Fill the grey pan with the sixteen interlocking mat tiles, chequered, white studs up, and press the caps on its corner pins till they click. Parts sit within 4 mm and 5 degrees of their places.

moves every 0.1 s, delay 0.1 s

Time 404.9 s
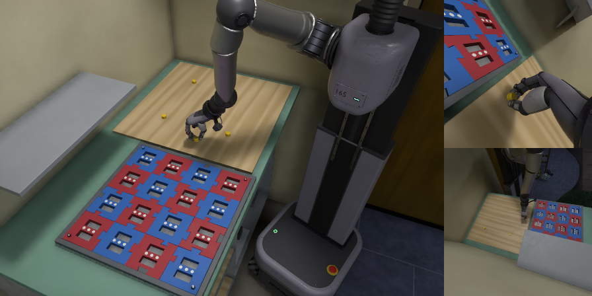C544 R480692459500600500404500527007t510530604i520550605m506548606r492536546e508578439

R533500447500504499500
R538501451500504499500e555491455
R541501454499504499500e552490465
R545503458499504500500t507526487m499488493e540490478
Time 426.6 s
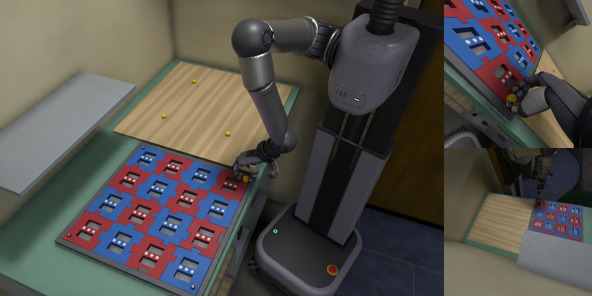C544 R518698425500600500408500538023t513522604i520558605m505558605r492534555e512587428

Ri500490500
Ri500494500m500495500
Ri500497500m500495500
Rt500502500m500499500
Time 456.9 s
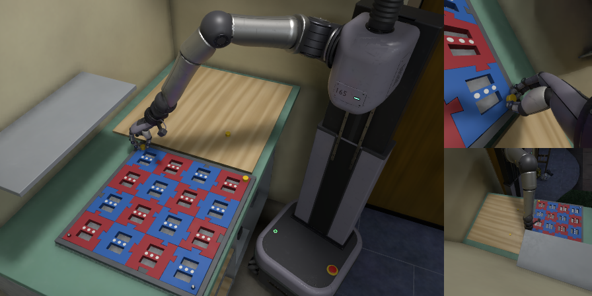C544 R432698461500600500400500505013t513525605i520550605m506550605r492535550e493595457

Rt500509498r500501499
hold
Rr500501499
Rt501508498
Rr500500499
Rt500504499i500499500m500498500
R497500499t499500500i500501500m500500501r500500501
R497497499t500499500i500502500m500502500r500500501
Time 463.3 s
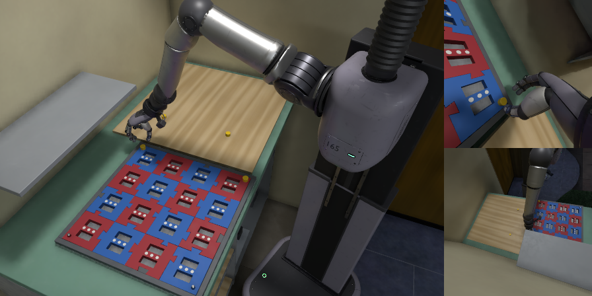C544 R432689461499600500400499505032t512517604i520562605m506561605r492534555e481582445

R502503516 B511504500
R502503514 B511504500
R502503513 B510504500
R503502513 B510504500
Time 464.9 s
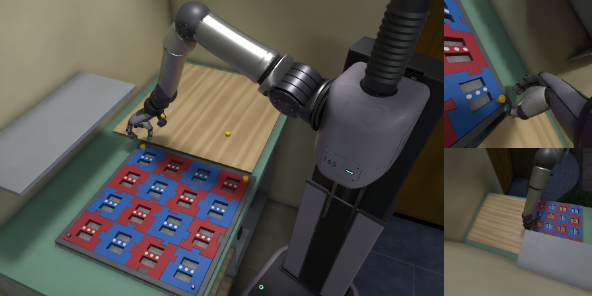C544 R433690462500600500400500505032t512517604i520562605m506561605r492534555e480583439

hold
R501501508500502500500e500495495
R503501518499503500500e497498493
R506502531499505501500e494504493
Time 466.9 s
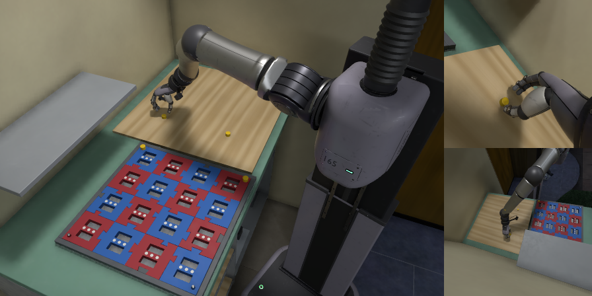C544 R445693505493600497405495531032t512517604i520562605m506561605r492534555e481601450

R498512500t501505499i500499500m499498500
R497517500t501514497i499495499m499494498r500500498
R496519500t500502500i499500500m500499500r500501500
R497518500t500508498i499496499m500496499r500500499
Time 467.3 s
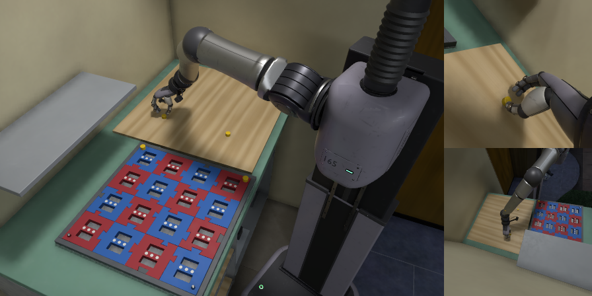C544 R444697505493600497405495531019t513526603i519558604m505557604r492534554e482604451

R497514501t499495501i501500501m500501501r500500501
R498510500t500502500i501500500m500499500
Rt500494502i501501501m500502501
Rt500496501
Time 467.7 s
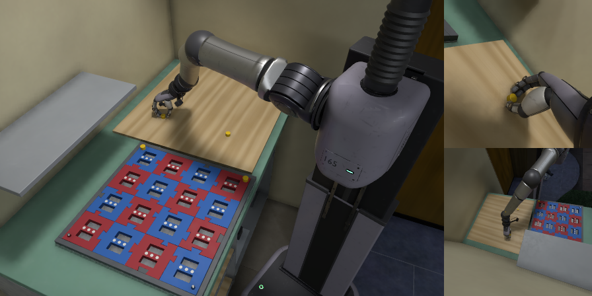C544 R444700505493600497405495531020t513525604i520558605m505557605r492534555e483606452

hold
Rt500496501
Rt500495501
R498503501t500503501i500495500m500495500
hold
Rt500504500i500494500m500495500
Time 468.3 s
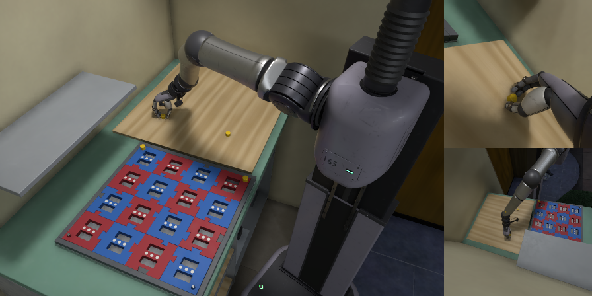C544 R444700505493600497405495531018t513524605i520555605m505554605r492534555e483606452

R498504502t500503499i500499500m500499500
Rt500508498i499497499m500498499r500500499
Ri499497499m500497499r500500497
hold
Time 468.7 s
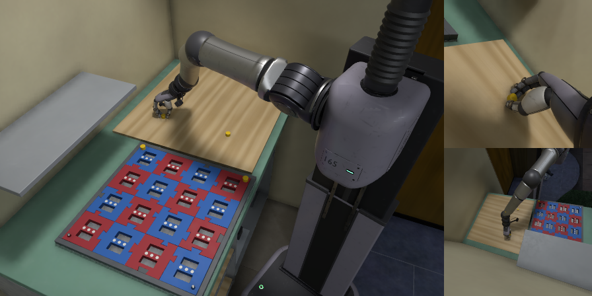C544 R444700505494600497405495531013t513527605i520552605m505552605r492534554e483606452

Rr500500498
Rr500500498
hold
Rr500501498
hold
R498503500
R498500500
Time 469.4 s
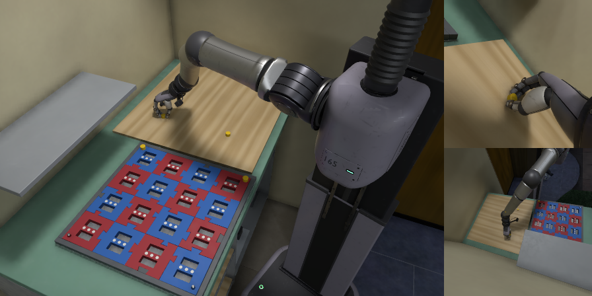C544 R444700505494600497405495531012t513527605i520552605m505552605r492535550e483606452

R498496500
R498491501
R498488499
R494488492500499500500
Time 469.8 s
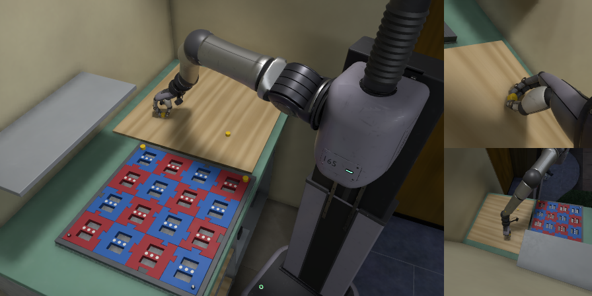C544 R444697505493600497405495531012t513527604i520552605m505552605r492535550e482604451

R491491483500497500500
R487493472500496500500
R485495463500495500500e495474487
R481495454499494500500
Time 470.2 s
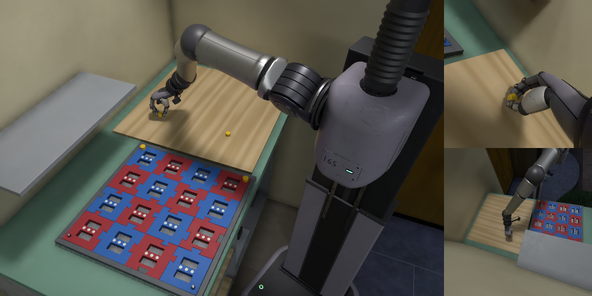C544 R442694498493600497404494527012t513527604i520552605m505552605r492535550e480598448

R478496449499493500500
R477497445499492500500
R477498442500492499500
R477500439500492499500
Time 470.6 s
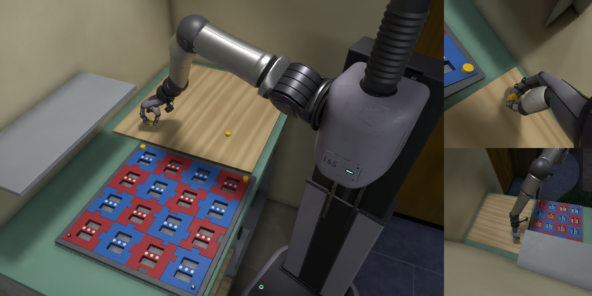C544 R435692481493600496402494520012t513527604i520552605m505552605r492535550e479591443

R477501438500492499500
R478502437500491500500
R479502438500491500500
R479502440500491500500e497485483
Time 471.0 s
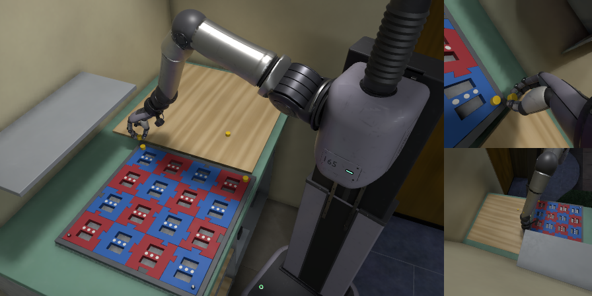C544 R428691460494600496401494510012t513527604i520552605m505552605r492535550e477586437

R480503442500492499500
R478503443499492499500
R478504443499492499500
R475503442499491500500
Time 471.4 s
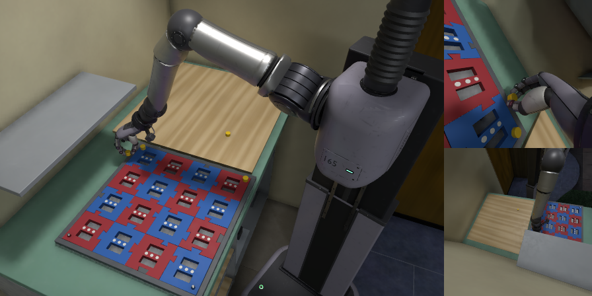C544 R422692442495600495400495501012t513527604i520552605m505552605r492535550e475585432

R475503441500491500500
R475503439500492500500
R476503437500492500500
R476503437500492500500
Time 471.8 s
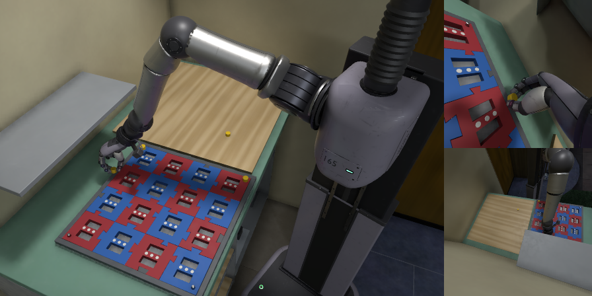C544 R415692423495600494400495492012t513527604i520552605m505552605r492535550e472586423

R475503438500491500500
R474504438500491500500
R474504437500492500500
R474506438500492500500
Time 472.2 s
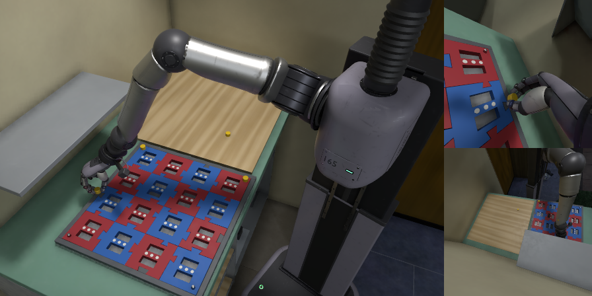C544 R407692403496600494402495483012t513528604i520552605m505552605r492535550e470590413

R475506440499492500500
R476506445499492500500
R478504450499493500500
R481504458500494500500
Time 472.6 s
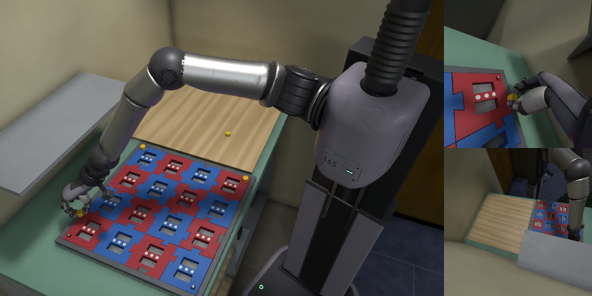C544 R400693384496600494403495475012t513528604i520552605m505552605r492535550e468596406

R483505466500495500500
R487507478
R491508488
R494509495
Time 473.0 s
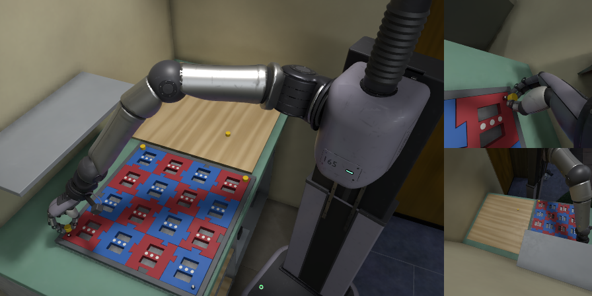C544 R397694376496600494405495471012t513528604i520552605m505552605r492535550e467601404

R495508497
hold
hold
hold
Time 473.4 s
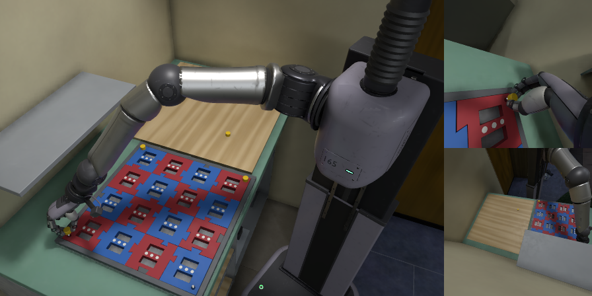C544 R397695375496600494405494471012t513528604i520552605m505552605r492535550e467602404

hold
Rt501505499
hold
R496503499
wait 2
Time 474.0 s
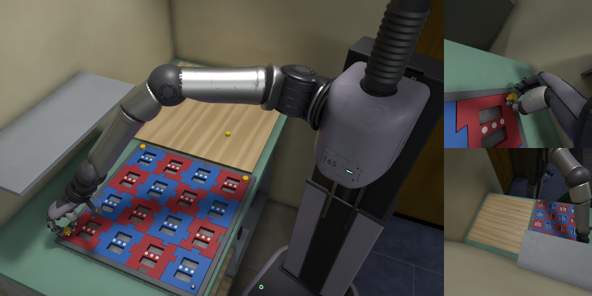C544 R397695376496600494405494471011t513528605i520552605m505552605r492535550e467602404

hold
R496506498
R496508497501500501500
R495509497
R495508498
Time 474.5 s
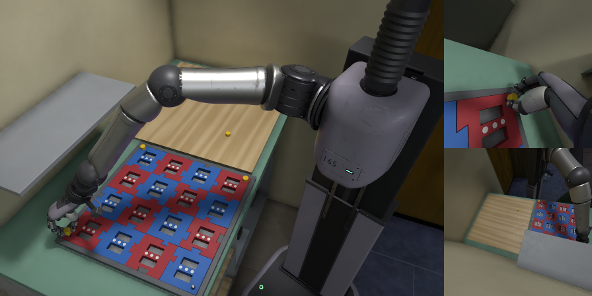C544 R397696375495600494405494471011t513528605i520552605m505552605r492535550e467603402

R495506498501499500500
hold
hold
hold
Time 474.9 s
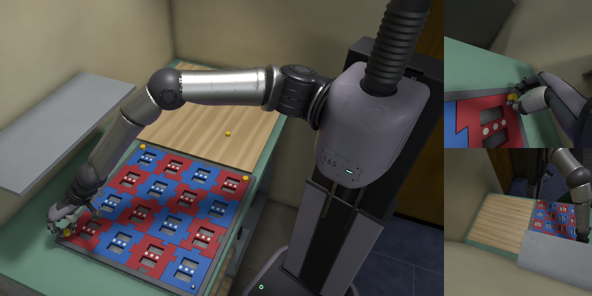C544 R396696375495600495405494470011t513528605i520552605m505552605r492535550e467604402

R497504499501500500500
R497505499
R497506499
R497507498
R497509498
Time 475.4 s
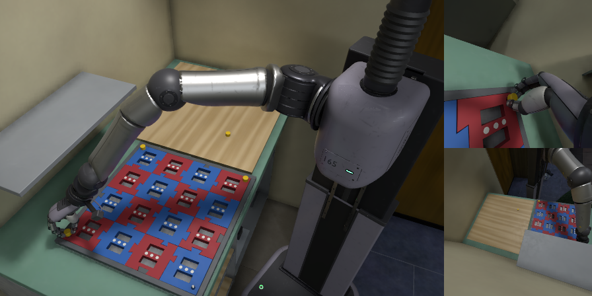C544 R396697375495600496405494470011t513528605i520552605m505552605r492535550e467604400

R497509498
R496508499
hold
hold
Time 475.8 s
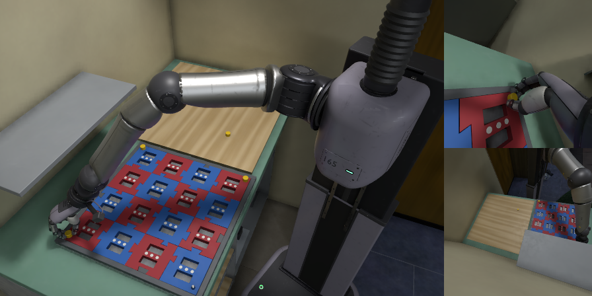C544 R397698375495600496405494471011t513528605i520552605m505552605r492535550e467605400

hold
Rt500503499i500499499m500499499
Rt499500500i500499500m500499500
Rt500498500i500501500m500502500
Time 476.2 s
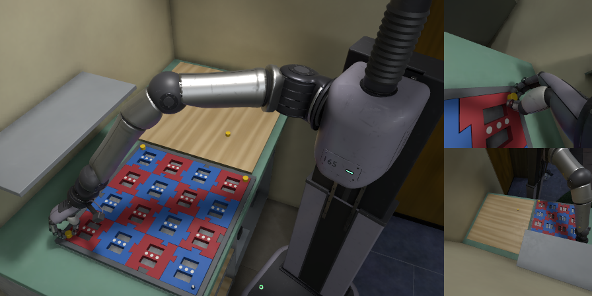C544 R397698375495600496405494471012t513527605i520552605m505552605r492535550e467605400

Rt500497500i500503500m500503500
Rt500496500i500504500m500504500
Rt500492500i500508500m500508500r500500501
Rt500492500m500506500r500499503
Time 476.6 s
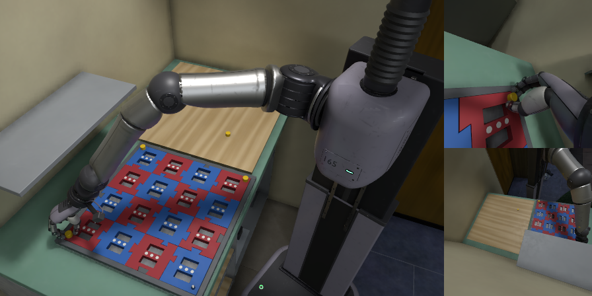C544 R397698375495600496405494471022t513523605i520557605m505557605r492535550e467605400

Rm500504500r500499504
Rr500499504
hold
R496503498
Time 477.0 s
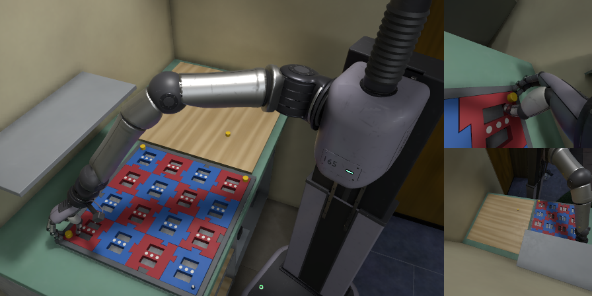C544 R397698375495600496405494471032t513517605i520561605m505561605r492533555e467605400

R496502498
R496500498
R496497499
R497495500499499502500
R499494500497499506500
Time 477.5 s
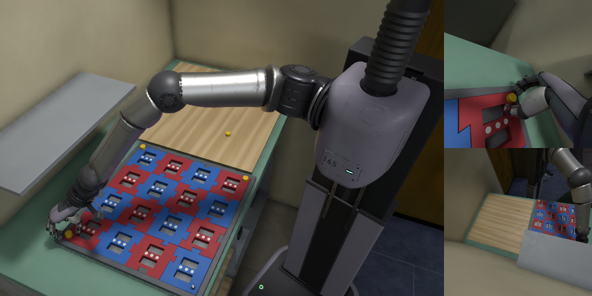C544 R397697375494600496405494470032t513517605i520561605m505561605r492533555e467603400

R500494501494500509500
R499495502492500512500
R499497503492500513500
R498499503493500511500e504489488
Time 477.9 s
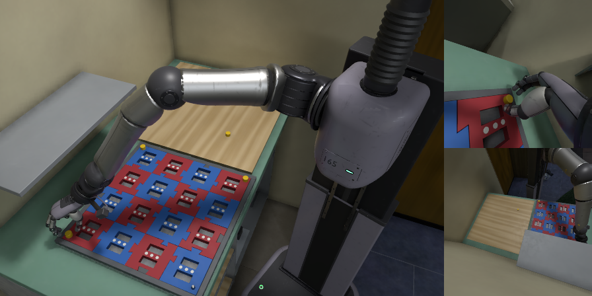C544 R397694376484598489406482471032t513517605i520562605m505561605r492533555e468600397

R498500501495500508500
hold
hold
hold
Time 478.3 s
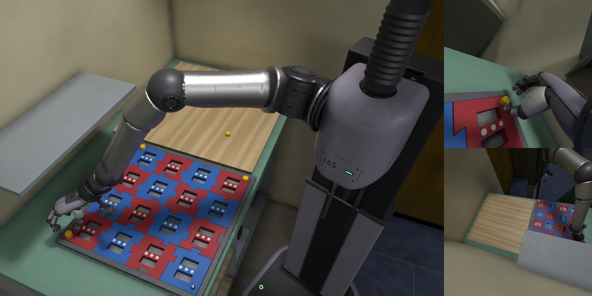C544 R397693376475596484408472472032t513517605i520562605m505561605r492533555e469600395

hold
hold
hold
R497504499
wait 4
Rt512505500i501509500m500504501r500500502
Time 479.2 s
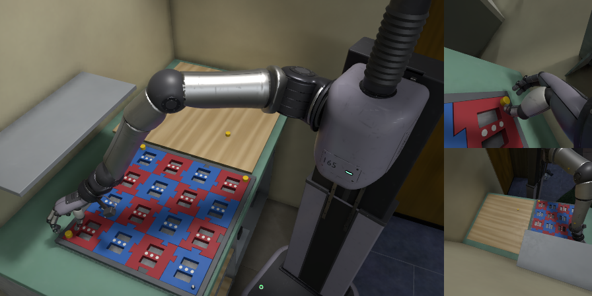C544 R397693376475596484408472472032t513517605i520562605m505561605r492533555e469600395

Rt534522493i502527497m500519503r500499513
Rt542540480i502546486m500547496r497520539
Rt529551467i501545479m499557483r494563539
Rt503550463i500527483m498543479r494587509
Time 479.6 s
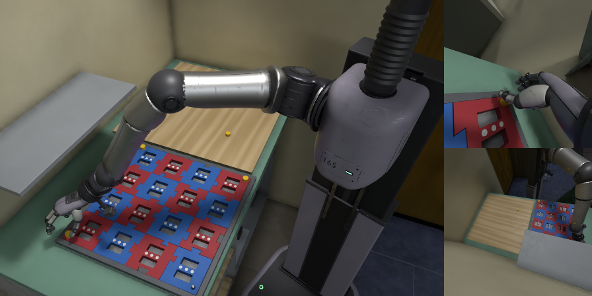C544 R397693376475596484408472472038t547536599i522590602m505584608r491534574e469600395

Rt490533475i500511491
Rt492515489i500506494m499504496r500522489
Rt496502500i497495505m500493506r500502498
Rt497488508i492470520m499461518r501482510
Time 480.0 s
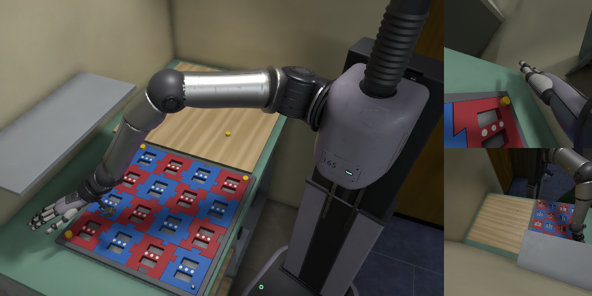C544 R397693376475596484408472472025t551585563i522619584m504626589r486616587e469600395

Rt490476512i493441523m500425503r503442509
Rt480467506i495438513m502424470r505423480
Rt473466496i499453501m502454460r505442459
Ri501474496r503477465
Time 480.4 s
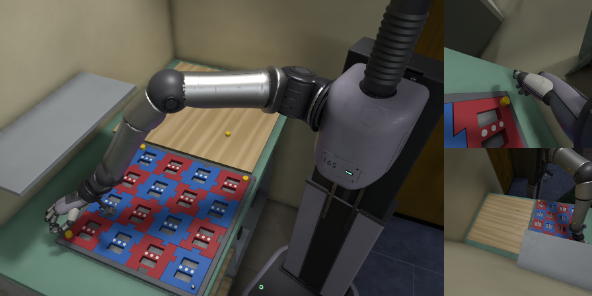C544 R397693376475596484408472472000t535558574i513557608m504542582r490543584e469600395

Rt488486495m500498492
Rt494494499i501496499m500499495r500499494
Rt498497499m500500496r500500495
R497505499t499498499
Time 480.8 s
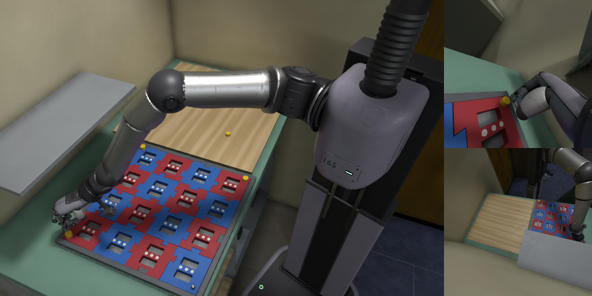C544 R397693376475596484408472472000t519539568i515541605m505536564r492533558e469600395

R498508499
R498510499
R498510498
R497510498
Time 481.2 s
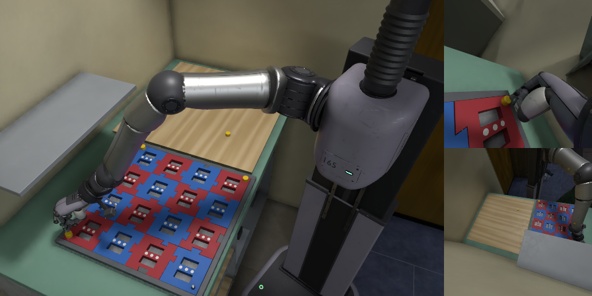C544 R397695376475596484408472472000t518537567i515541605m505537563r492534555e469602394

R497509499
R497509499
R497510499
R497511499
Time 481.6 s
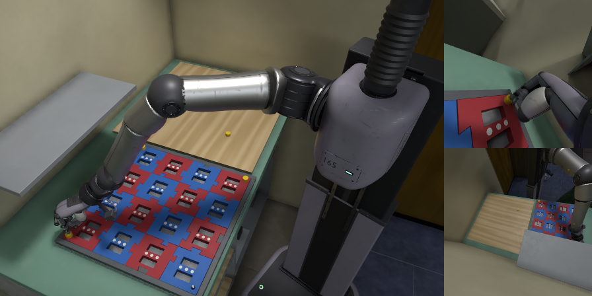C544 R397696376475596484408472472000t518537567i515540605m505537563r492534555e468603394

R497512500
R497512500
hold
hold
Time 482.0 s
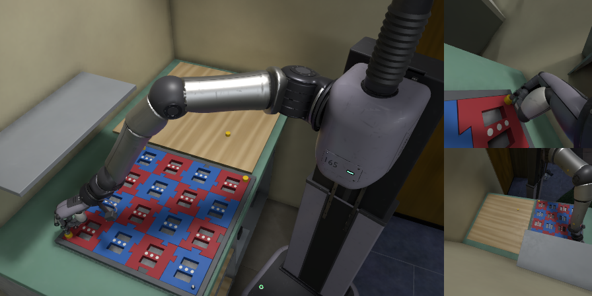C544 R397696375474595484408471473000t518537567i515540605m505537563r492534555e468604394

Ri499500500
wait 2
R498507501
R499503501
R498500501502500497500
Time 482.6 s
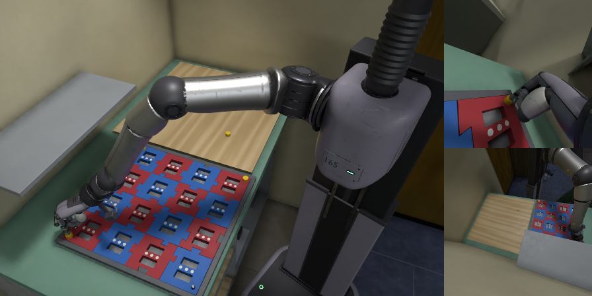C544 R397696375475595484408471472000t518537567i514540605m505537563r492534555e468604394

R497497500503500496500
R495496499505500492500
R494496496507500489500
R492499495509500486500
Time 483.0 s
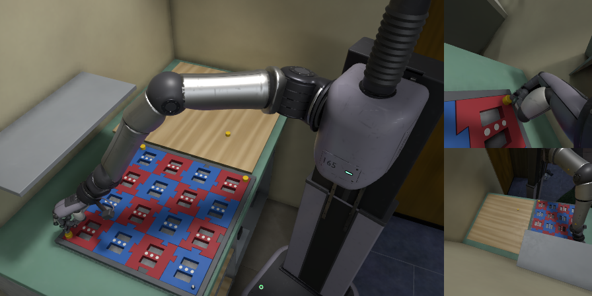C544 R397695376481598488407479471000t518537567i514540605m505537563r492534555e468601395

R491502494510500485500
R491504495509500486500
R493504497507500489500
hold
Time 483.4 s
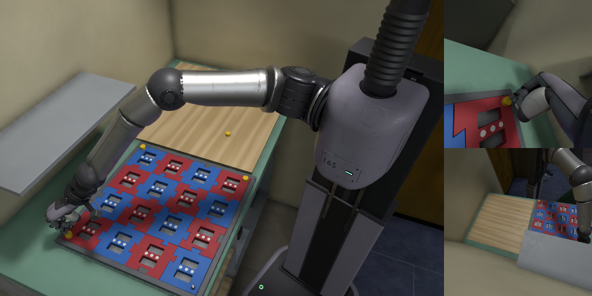C544 R396695375497600498404496471000t518537567i514540605m505537563r492534555e468603401

hold
hold
hold
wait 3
R496503499
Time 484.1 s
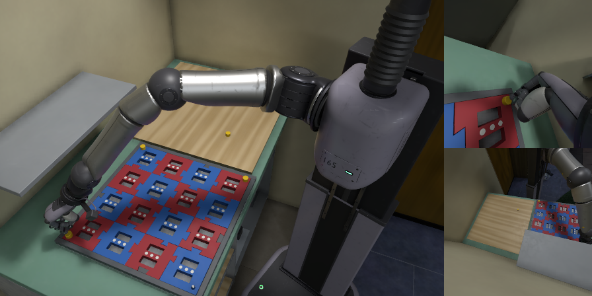C544 R396694375499600500404499471000t518537567i514540605m505537563r492534555e467603401

hold
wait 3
Rt499500507i499507502m500500503
Rt498494524i500519504m500504519
Rt496474535i502535502m499523536
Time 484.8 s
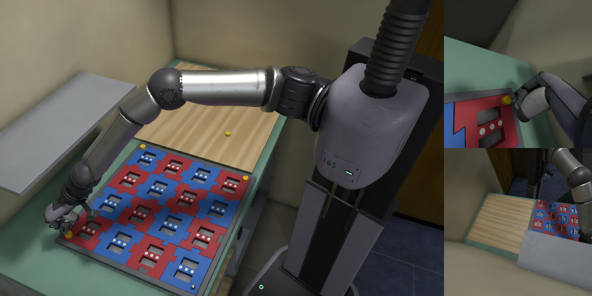C544 R396694375499600500404499471000t517537577i514548607m506536569r492534555e467603401

Rt496455527i504539498m498544536
Rt497460512i504527497m499542522
Rt499477501i504517496m503530506
Rt499491498m502515500
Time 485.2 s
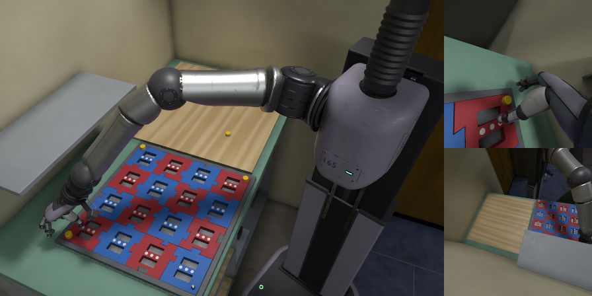C544 R396694375499600500404499471078t513493604i518585606m504582606r492534555e467603401

hold
hold
R495506498500499498500t500508501i501497500m500495500
R495508498t500516501i501490500m500489500
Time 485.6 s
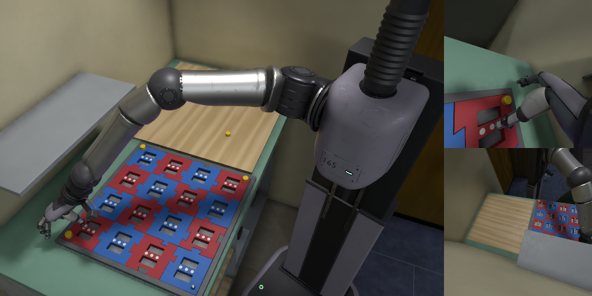C544 R396694375499600500404499470081t512492604i519584606m505588605r492534555e467603402

R495510499t500515501m500489500
R495511499t500512500i500494499m500489500
R495512499t500513500i500493499m500488500
R495511499t500512500i500490500m501488500
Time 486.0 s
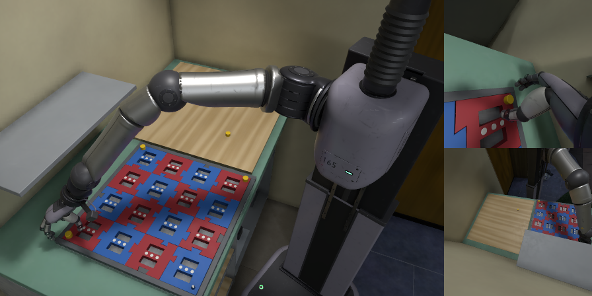C544 R396696375500600500405500470054t512508605i520575606m505575606r492534555e467606402

R495510498t500505500i500489500m501488500
R495509498t500503500i500490500m500495500
Rt500503500m500495500
Rt500504499i500498499m500497499
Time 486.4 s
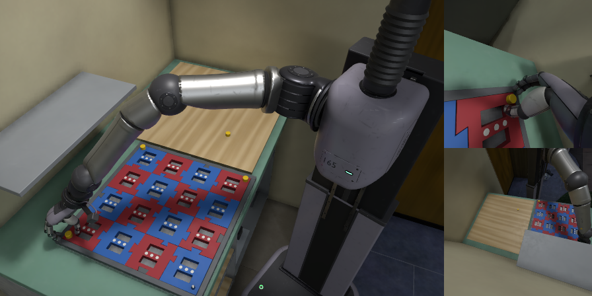C544 R396698375500600500405500470032t512517605i520561606m505562606r492534555e467608402

Rt501512498i499495499m500493498r500501498
Rt502518495i499492498m499490497r500500497
Rt500497501i500500501m500501501r500500501
Ri501504501
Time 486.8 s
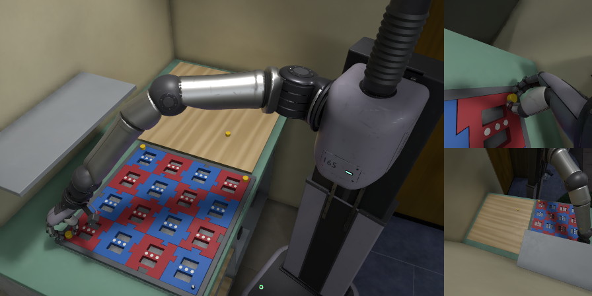C544 R396699375500600500405500470017t513525603i519555605m505554604r492534554e467608402

Rt499495501i501498501m500498502
Rm500495500
Ri500494500m500494500
Rt500501500i500496500
